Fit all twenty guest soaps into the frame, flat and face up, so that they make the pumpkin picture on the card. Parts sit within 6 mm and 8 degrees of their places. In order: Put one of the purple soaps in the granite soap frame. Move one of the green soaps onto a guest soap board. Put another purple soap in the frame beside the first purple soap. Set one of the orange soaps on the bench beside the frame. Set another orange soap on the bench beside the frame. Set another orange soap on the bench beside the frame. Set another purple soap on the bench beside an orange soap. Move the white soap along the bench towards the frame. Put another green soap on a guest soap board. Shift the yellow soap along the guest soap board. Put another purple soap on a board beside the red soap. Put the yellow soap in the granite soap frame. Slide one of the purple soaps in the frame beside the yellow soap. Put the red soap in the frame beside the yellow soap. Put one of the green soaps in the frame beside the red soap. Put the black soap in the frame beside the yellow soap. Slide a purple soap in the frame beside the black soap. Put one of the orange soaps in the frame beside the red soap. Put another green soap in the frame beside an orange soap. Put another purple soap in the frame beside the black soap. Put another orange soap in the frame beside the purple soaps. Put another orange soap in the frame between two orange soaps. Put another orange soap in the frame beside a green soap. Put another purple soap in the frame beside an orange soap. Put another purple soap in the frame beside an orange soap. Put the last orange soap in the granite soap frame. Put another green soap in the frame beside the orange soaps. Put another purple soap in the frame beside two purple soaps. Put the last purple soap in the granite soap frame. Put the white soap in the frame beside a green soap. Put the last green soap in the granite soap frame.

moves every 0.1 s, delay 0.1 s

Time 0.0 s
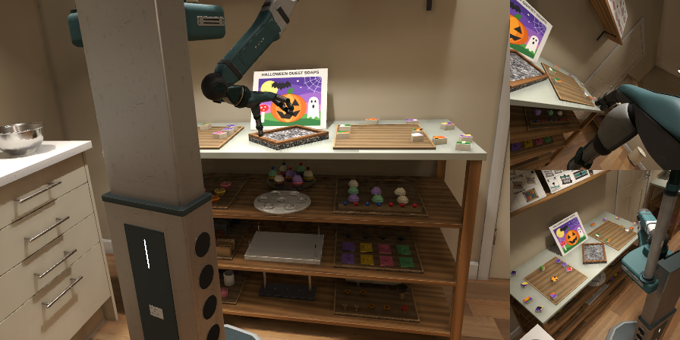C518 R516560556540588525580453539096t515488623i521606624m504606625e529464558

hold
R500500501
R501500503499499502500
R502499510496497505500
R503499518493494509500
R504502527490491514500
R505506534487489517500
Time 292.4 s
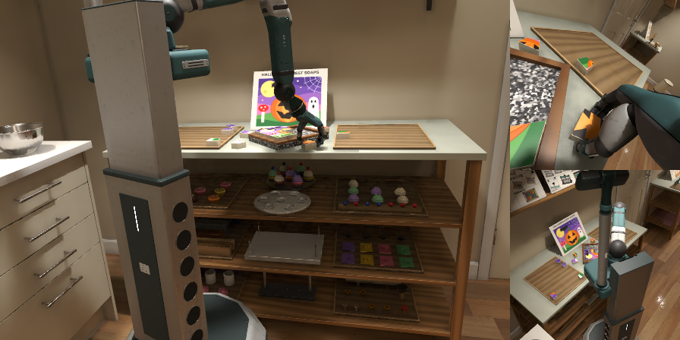C518 R551595622491597522600508504050t515513624i521577625m504578626e514455600

Rt500496500m500506500
Ri500504500
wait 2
R499499500
hold
R500499500
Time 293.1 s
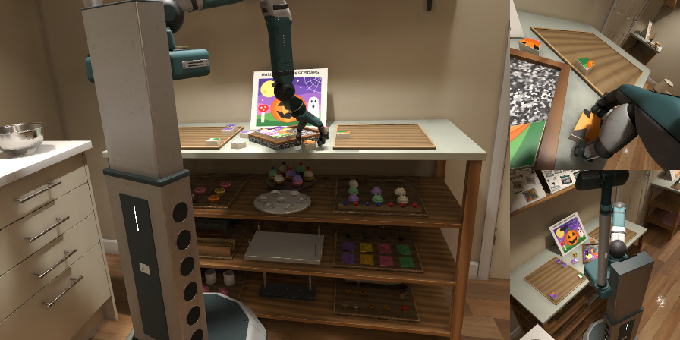C518 R551595622491597522600508504063t515507624i521586625m504586626e514455600

hold
hold
R500494500
R500488500
R499481498
R497478494500501500500t500502500m500499500
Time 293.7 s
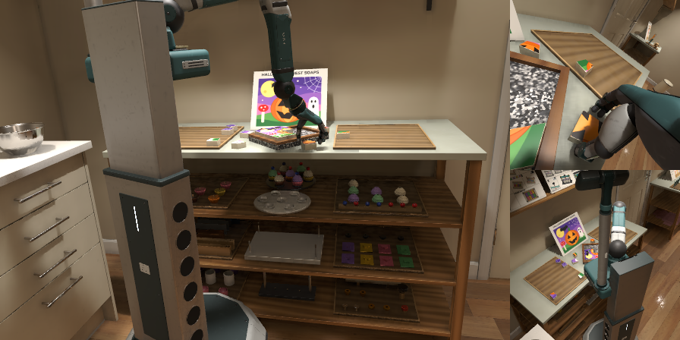C518 R551592622491597522600508504063t515507624i521586625m504586626e514452600

R495485484500503500500t500501500
R493495476500505500500
R495500479500504500500
R498500486500503500500
R499500493
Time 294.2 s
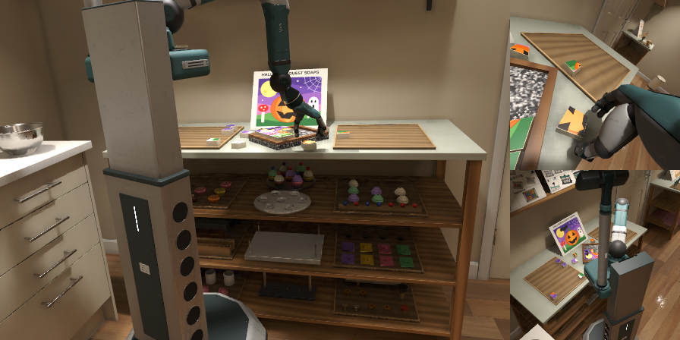C518 R548586613493597523600508499062t515508624i521586625m504585626e513446595

hold
hold
hold
R502501506500499501500
R503502514500497500500
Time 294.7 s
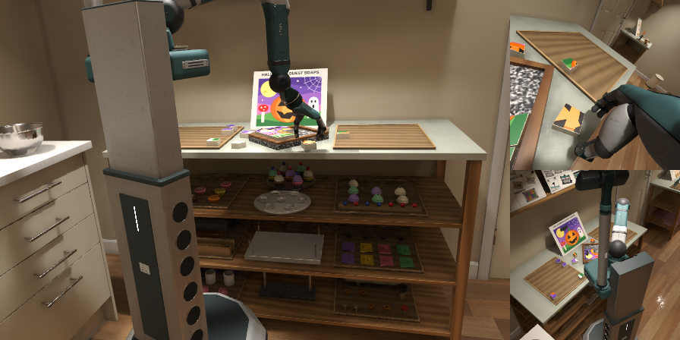C518 R548586612493597523600508498062t515508624i521586625m504585626e513446594

R506508521500496500500
R507514525500496500500
R505517517
R502518507500499500500
R500513501
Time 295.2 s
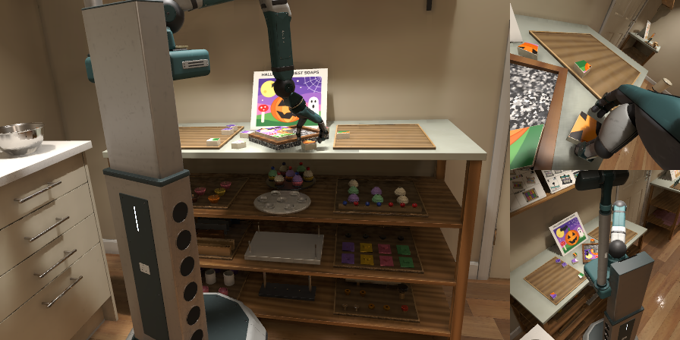C518 R551591621491597522600509503062t515508624i521586625m504585626e514452599

R499506500t500505500i500495500m500495500
R499502500
R500502500t500505500i500495500m500495500
R500501500t500504500i500495500m500494500
Rt500504500i500495500m500494500
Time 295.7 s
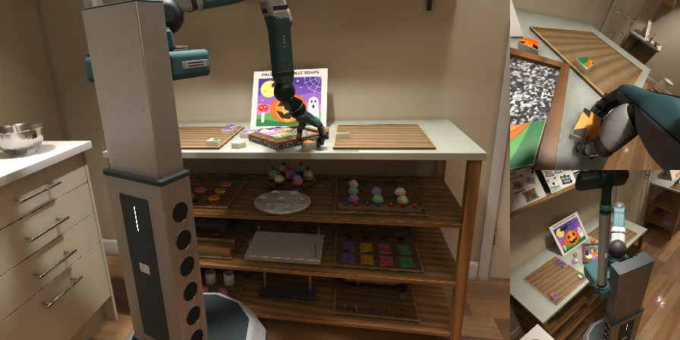C518 R551595621491597522600509504052t515513624i521580626m504580626e515456600

Rt500504500i500495500m500494500
Rt500499500i500495500m500500499
Rt500501500i500499500m500498499
Rt500506499i500498499m500497499
Rt501510499i500497499
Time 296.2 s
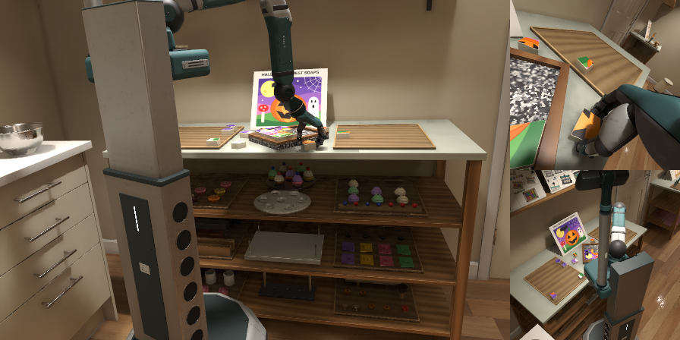C518 R551595622491597523600509504048t515513625i521576626m504576625e515456600

Ri500496499
R500499500t500509499i500495499m500496499
R500494500
R500487500
R500475501
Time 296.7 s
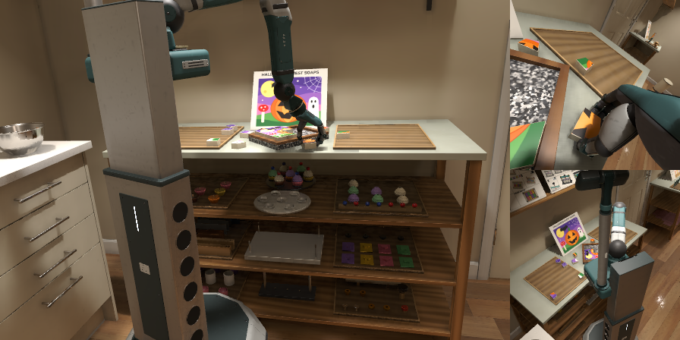C518 R551594621491597523600509504046t515515624i521575625m504576625e514455600

R499466504500499500500
R494470514500496499500
R487480527499492499500
R480491543499487500500
R475498552499485499500
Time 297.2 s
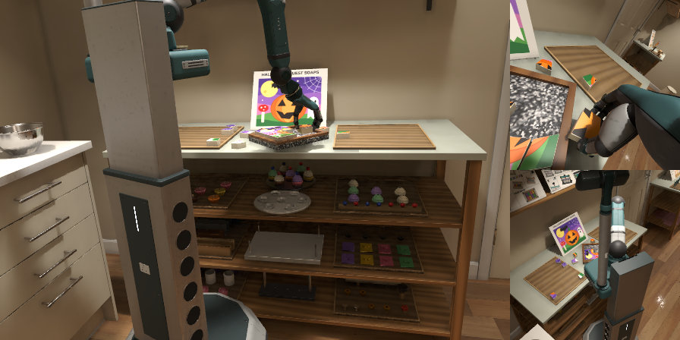C518 R547580630490597521599507513046t515515624i521575625m504576625e508442602

R476500551499486499500
R478501545499488499500
R485500531500492499500
R492500516500496500500
R496500507
